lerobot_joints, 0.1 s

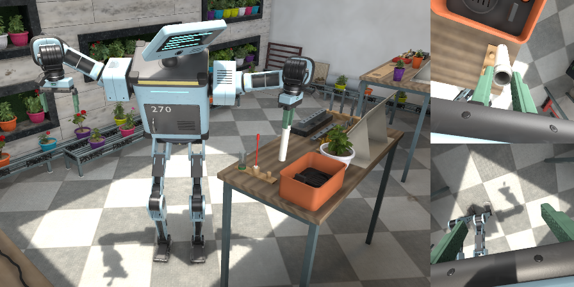R joints 14 123 30 108 124 -91 31, 418 -387 306, 0 0 -100, 0 -100 0, 110. L joints -24 106 74 93 103 -107 76, 459 484 280, 4 -4 -100, 82 -57 6, 27. Torso joints 381. Base. Camera 1705 228 807, -90 -1 -44, -2 100 1
{"right_j1.pos": 14.4, "right_j2.pos": 122.6, "right_j3.pos": 30.1, "right_j4.pos": 107.9, "right_j5.pos": 123.7, "right_j6.pos": -91.3, "right_j7.pos": 31.1, "right_grip.pos": 100, "left_j1.pos": -23.8, "left_j2.pos": 106.4, "left_j3.pos": 74.4, "left_j4.pos": 92.9, "left_j5.pos": 103.1, "left_j6.pos": -106.8, "left_j7.pos": 75.9, "left_grip.pos": 24, "t1.pos": 380.7, "forward.pos": 0.0, "left.pos": 0.0, "turn_left.pos": 0.0}

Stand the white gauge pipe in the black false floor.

{"right_j1.pos": 14.5, "right_j2.pos": 122.6, "right_j3.pos": 30.2, "right_j4.pos": 107.8, "right_j5.pos": 123.8, "right_j6.pos": -91.4, "right_j7.pos": 31.1, "right_grip.pos": 100, "left_j1.pos": -27.3, "left_j2.pos": 111.2, "left_j3.pos": 76.0, "left_j4.pos": 79.0, "left_j5.pos": 100.8, "left_j6.pos": -105.3, "left_j7.pos": 66.3, "left_grip.pos": 0, "t1.pos": 379.9, "forward.pos": 0.1, "left.pos": -0.1, "turn_left.pos": 0.0}
